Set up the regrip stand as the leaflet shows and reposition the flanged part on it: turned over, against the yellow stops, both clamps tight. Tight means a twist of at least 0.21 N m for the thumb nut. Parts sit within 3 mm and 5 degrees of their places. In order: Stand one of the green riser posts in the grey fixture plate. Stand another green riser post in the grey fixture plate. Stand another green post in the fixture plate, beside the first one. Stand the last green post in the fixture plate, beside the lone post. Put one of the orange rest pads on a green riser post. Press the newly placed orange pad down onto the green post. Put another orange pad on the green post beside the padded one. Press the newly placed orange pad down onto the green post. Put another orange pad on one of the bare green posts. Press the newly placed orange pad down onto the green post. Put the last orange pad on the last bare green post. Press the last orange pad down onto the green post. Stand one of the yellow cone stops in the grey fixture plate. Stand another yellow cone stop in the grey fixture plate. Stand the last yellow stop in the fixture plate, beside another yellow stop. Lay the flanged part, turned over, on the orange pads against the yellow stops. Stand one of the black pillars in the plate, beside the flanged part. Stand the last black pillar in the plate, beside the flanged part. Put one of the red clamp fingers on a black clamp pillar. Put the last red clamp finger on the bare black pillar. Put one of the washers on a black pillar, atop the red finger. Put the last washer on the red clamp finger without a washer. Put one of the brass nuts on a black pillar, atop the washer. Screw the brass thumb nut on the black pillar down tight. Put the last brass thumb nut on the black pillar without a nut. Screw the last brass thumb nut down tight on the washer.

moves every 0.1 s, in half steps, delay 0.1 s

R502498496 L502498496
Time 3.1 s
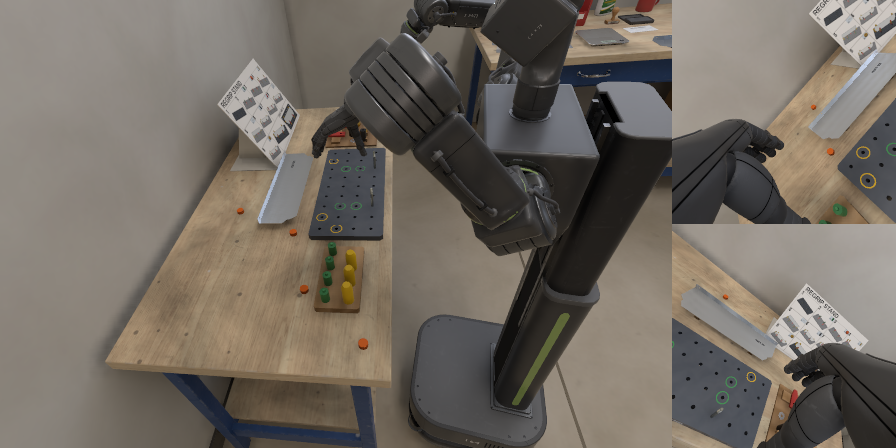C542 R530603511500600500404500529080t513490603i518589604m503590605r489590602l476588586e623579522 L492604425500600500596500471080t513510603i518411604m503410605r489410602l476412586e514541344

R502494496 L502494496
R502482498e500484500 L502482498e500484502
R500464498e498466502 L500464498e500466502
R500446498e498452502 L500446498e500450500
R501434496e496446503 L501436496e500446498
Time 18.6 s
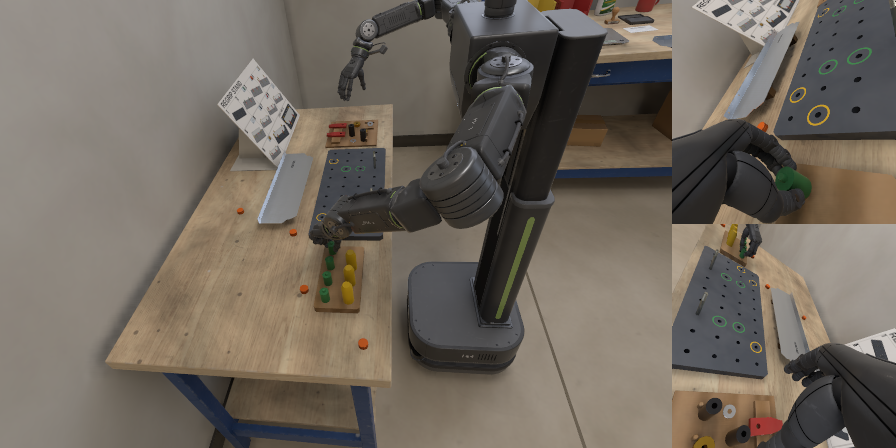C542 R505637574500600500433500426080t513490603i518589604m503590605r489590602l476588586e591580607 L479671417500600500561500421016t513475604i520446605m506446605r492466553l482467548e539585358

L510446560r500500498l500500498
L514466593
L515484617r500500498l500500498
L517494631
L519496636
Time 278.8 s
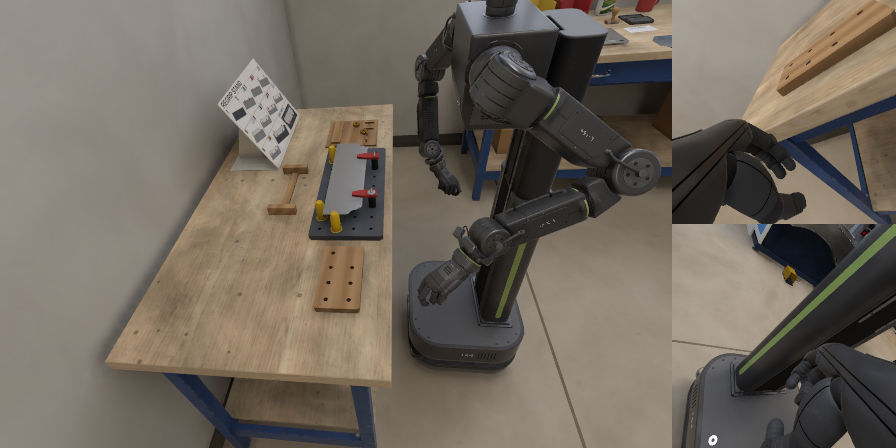C542 R590739537500600499567499425020t513516590i514563592m505537562r492534555l482532550e574630587 L537684379484598493591517538022t513478604i520443605m505443605r492466555l482467550e635621404

R496550425
R498530455
hold
hold
hold
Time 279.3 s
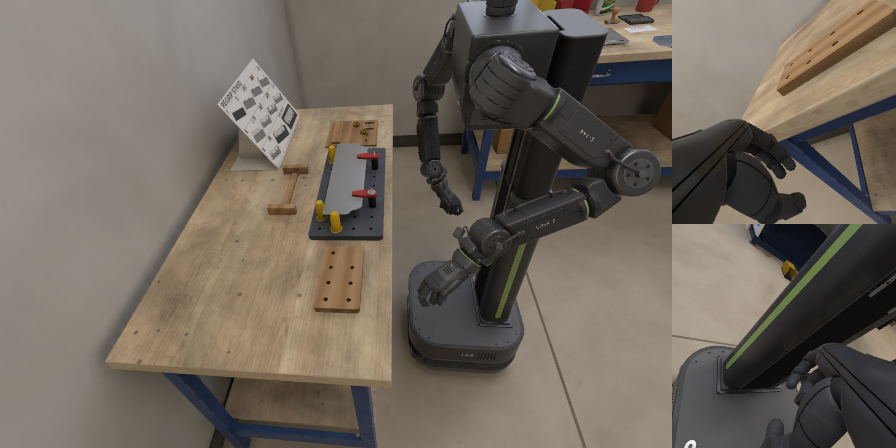C542 R589749523500600499567500425020t513516590i514563592m505537562r492534555l482532550e571641574 L537684379484599493591517538022t513478604i520443605m505443605r492466555l482467550e635621404

hold
hold
hold
L498500500
hold
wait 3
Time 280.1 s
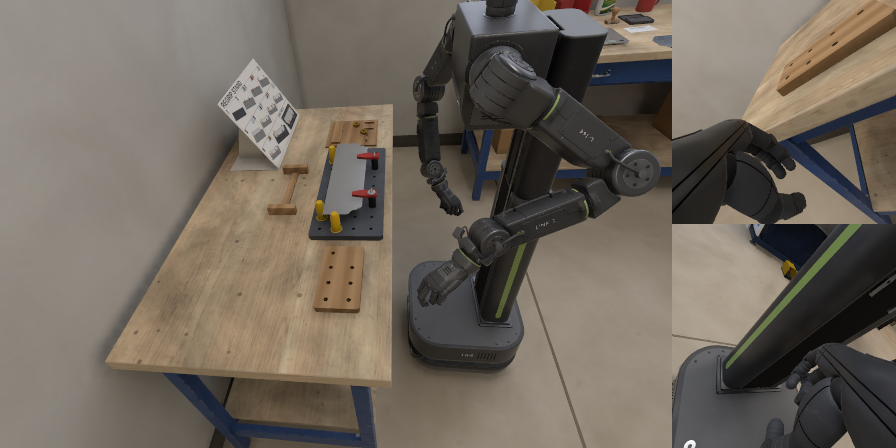C542 R589749523500600499567500425020t513516590i514563592m505537562r492534555l482532550e571641574 L537684379484598493591517538022t513478604i520443605m505443605r492466555l482467550e635622404

R500504500 L500504500
R500512500e496512499 L500512502e500512502
R500522500e496522499 L500522502e500522500
R500532500e496534501 L500532500e502534500
R500542500e498542502 L500542500e500542500
R500552500e500552498 L500552500e500550500
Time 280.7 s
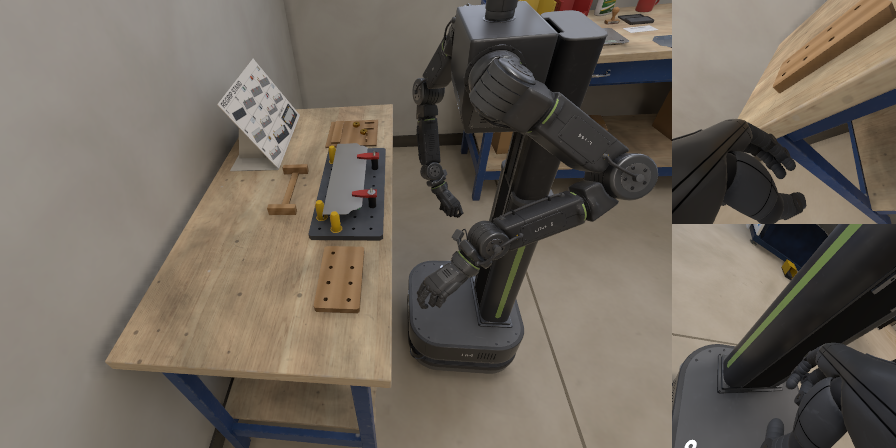C542 R589752523500600499567500425020t513516590i514563592m505537562r492534555l482532550e571644574 L537687379484598493591517538022t513478604i520443605m505443605r492466555l482467550e635625404

R500560500e505558495 L500560500e498556502
R500564500e505560493 L500564500e498558502
R500562500e505560495 L500562500e498558502
R500558500e502558498 L500558500e500556502
R500556500e500556500 L500554500e500556502
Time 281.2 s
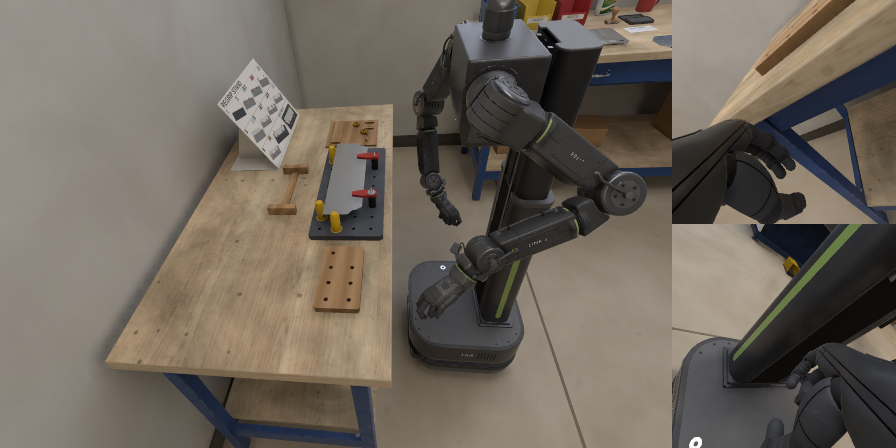C542 R589764523500600499567500425020t513516590i514563592m505537562r492534555l482532550e572655573 L537699379484599493591517538022t513478604i520443605m505443605r492466555l482467550e635636404

R500554500e500556500 L500554500e500556500
R500556500e500556500 L500556500e500556500
R500554502e500554502 L500554500e500556500
R500556502e500556500 L500554500e500556500
R500554500e498554502 L500552500e500554500
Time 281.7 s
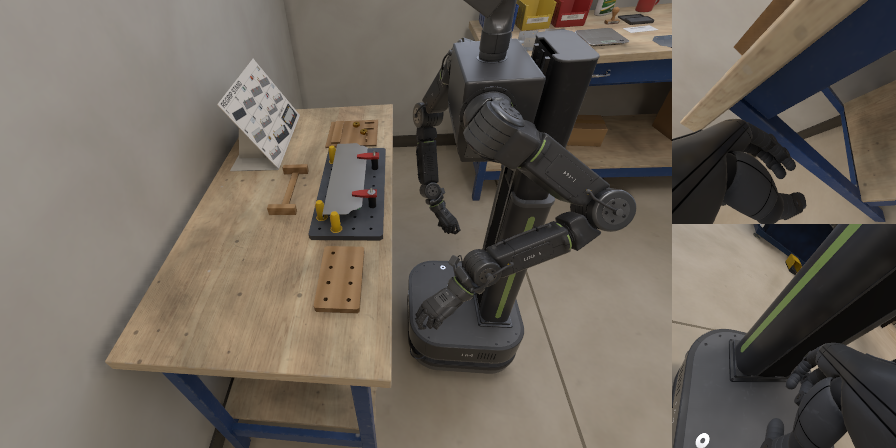C542 R589774523500600499567500425020t513516590i514563592m505537562r492534555l482532550e572667573 L537709379484599493591517538022t513478604i520443605m505443605r492466555l482467550e635647405

R500556500e500556500 L500556500e500556500
R500554500e500554500 L500554500e500556500
R500556500e500556498 L500558500e500556500
R500554500e500554500 L500554500e500554500
R500552500e500554500 L500554500e500554500
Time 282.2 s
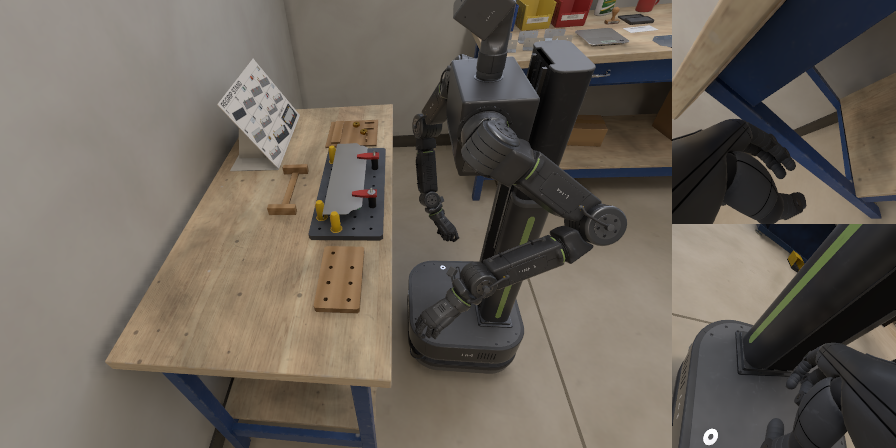C542 R589786523500600499567500425020t513516590i514563592m505537562r492534555l482532550e572678573 L537721379484598493591517538022t513478604i520443605m505443605r492466555l482467550e635659405

R500550500e500552502 L500550500e500552498
R500554500e500554500 L500552500e500554500
R500556500e500556498 L500554500e500554500
R500554500e500554500 L500554500e500554500
R500552500e500554502 L500554500e500554500
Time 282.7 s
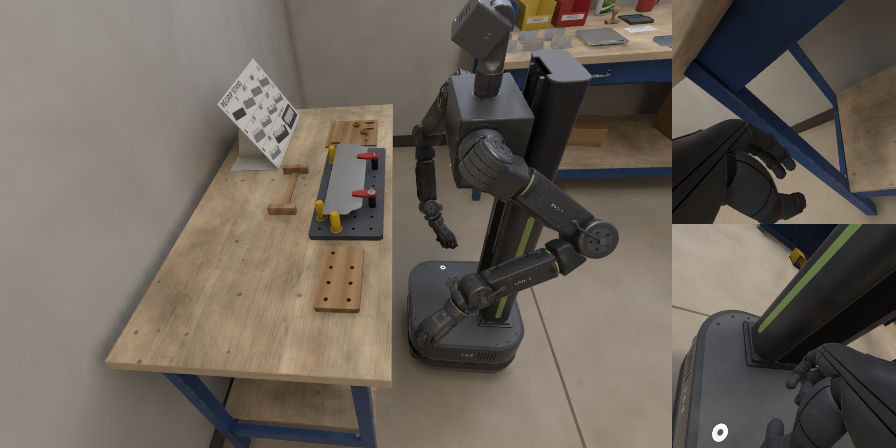C542 R589797523500600499567500425020t513516590i514563592m505537562r492534555l482532550e572689573 L537732379484598493591517537022t513478604i520443605m505443605r492466555l482467550e635670405

R500554500e500554500 L500556502e500556500
R500554500e500554500 L500554500e500554500
R500554500e500554498 L500554500e500554500
R500552500e500554500 L500552500e500552500
R500554500e500554500 L500552500e500554500
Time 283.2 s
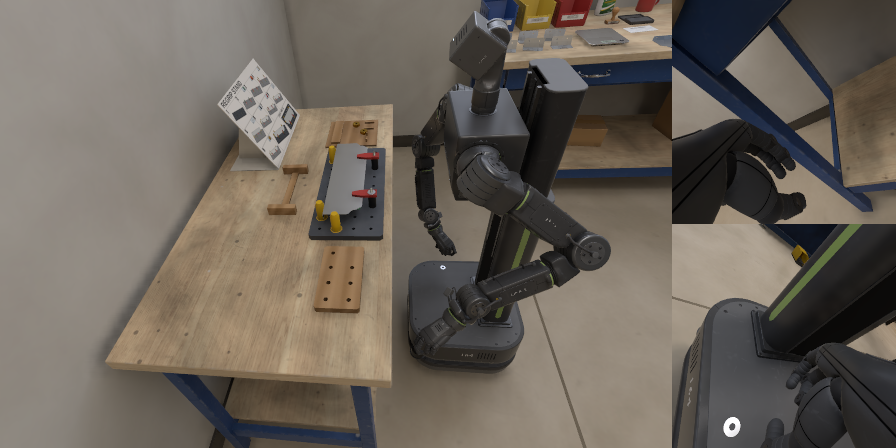C542 R589808523500600499567500425020t513516590i514563592m505537562r492534555l482532550e572700573 L537743379484598493591517538022t513478604i520443605m505443605r492466555l482467550e635681405

R500554500e500554500 L500552500e500554500
R500552500e500554502 L500552500e500554500
R500548500e497550506 L500548500e502552498
R500540500e493546509 L500540500e502548496
R500530502e493534507 L500530500e502536496
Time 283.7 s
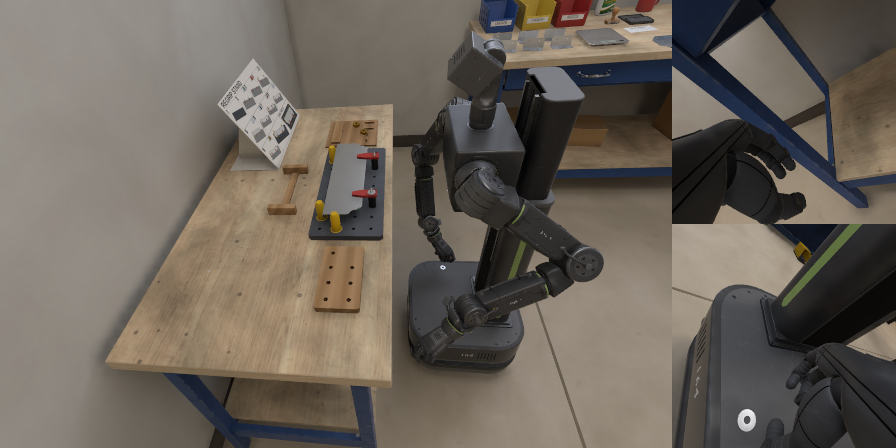C542 R589819523500600499567500425020t513516590i514563592m505537562r492534555l482532550e572711573 L537754379484598493591517538022t513478604i520443605m505443605r492466555l482467550e635692405

R500518500e496522503 L500520500e502524498
Re500510500 Le500510500
hold
hold
R500502500
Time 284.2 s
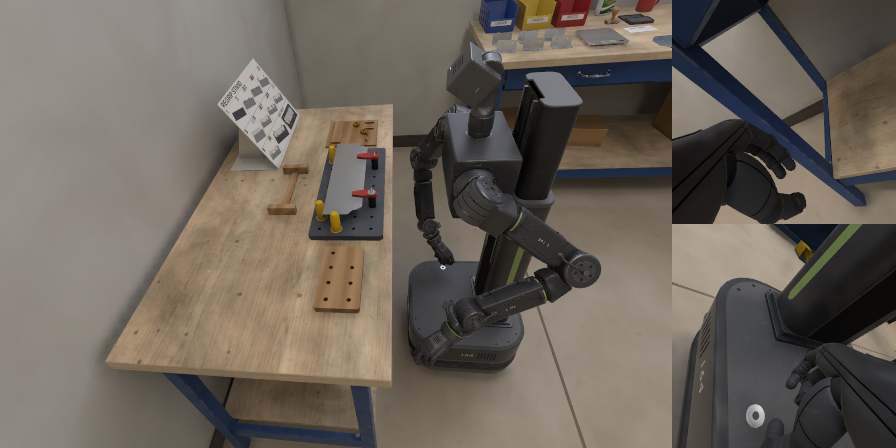C542 R589824523500600499567500425020t513516590i514563592m505537562r492534555l482532550e571716574 L537759379484598493591517538022t513478604i520443605m505443605r492466555l482467550e635696404

hold
hold
R500524500
R500548500
R500556500
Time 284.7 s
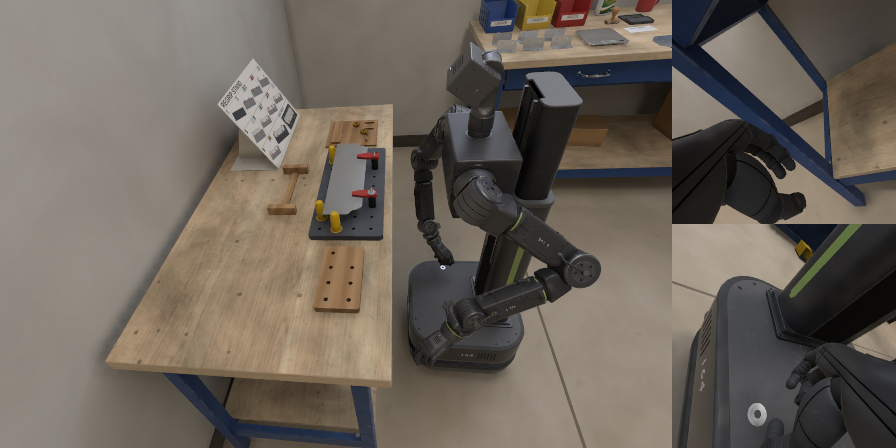C542 R589826523500600499567500425020t513516590i514563592m505537562r492534555l482532550e571716573 L537759379484598493591517538022t513478604i520443605m505443605r492466555l482467550e635696404

R500548500
R502530500
hold
hold
hold
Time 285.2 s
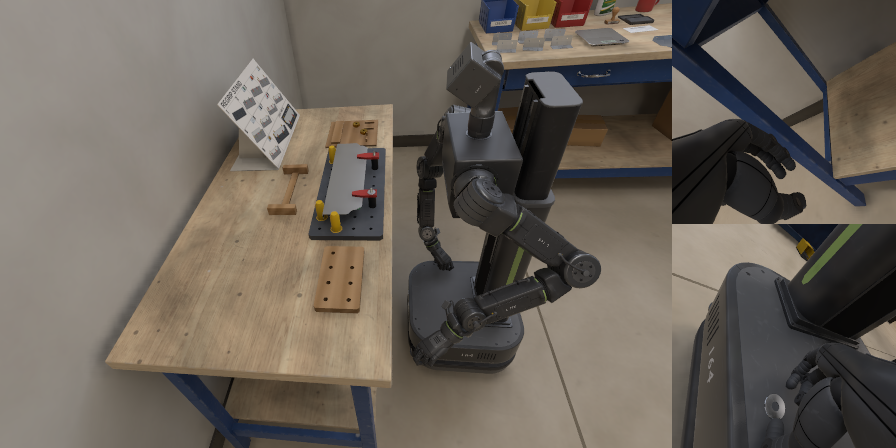C542 R589833523500600499567500425020t513516590i514563592m505537562r492534555l482532550e576722566 L537759379484598493591517538022t513478604i520443605m505443605r492466555l482467550e635696404

hold
hold
hold
R498502500
hold
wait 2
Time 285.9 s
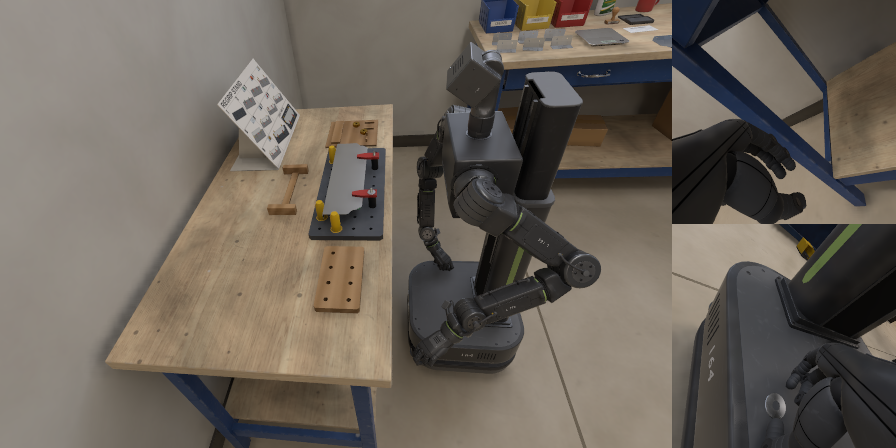C542 R589833523500600499567500425020t513516590i514563592m505537562r492534555l482532550e576722566 L537759379484598493591517538022t513478604i520443605m505443605r492466555l482467550e635696404

hold
R500502500 L500502500
R500504500 L500504500
Re496504501 Le500506500
hold
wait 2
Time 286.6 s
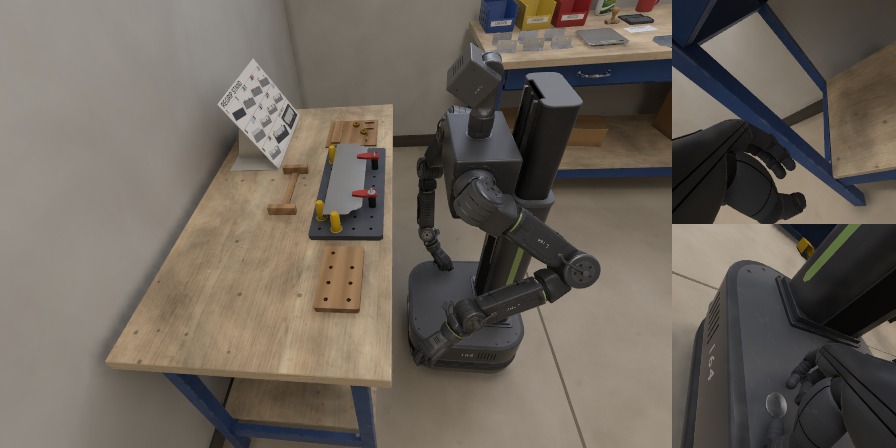C542 R589834523500600499567500425020t513516590i514563592m505537562r492534555l482532550e576722566 L537759379484598493591517538022t513478604i520443605m505443605r492466555l482467550e635697404

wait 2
R500494500 L500494500
R500486500e500486500 L500486500e500486500
R500476502e500474498 L500474500e500474500
R498466500e502464496 L500464500e498462500
R500456500e500456498 L500456500e500454500
